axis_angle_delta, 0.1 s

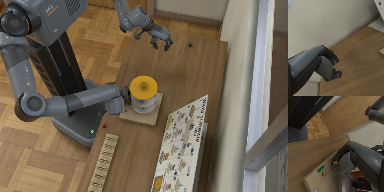R 421 -30 37, 25 28 -93, -67 74 5, 7, tips 17 33 123, 24 56 125, 6 56 124, -14 43 56. L 434 262 157, 3 2 -100, -89 -46 -3, 30, tips 17 -23 124, 26 -70 125, 6 -70 124, -13 -40 67. Base. Camera 904 -566 1337, -29 40 -87, 84 55 -2

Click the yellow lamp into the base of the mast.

right position: 0.0 -0.1 -0.2; rotation: -0.55 0.84 -0.04 0.2; gripper: 0.0; thumb: 0.0 1.0 -0.3; index: 0.0 -0.5 -0.2; middle: 0.0 -0.6 -0.3; ring: 0.0 0.0 0.0
left position: 0.1 0.0 0.0; rotation: 0.14 0.99 0.00 0.1; gripper: 3.0; thumb: 0.0 0.0 0.0; index: 0.0 0.0 0.0; middle: 0.0 0.0 0.0; ring: 0.0 0.0 0.0
base: 0.0 0.0 0.0
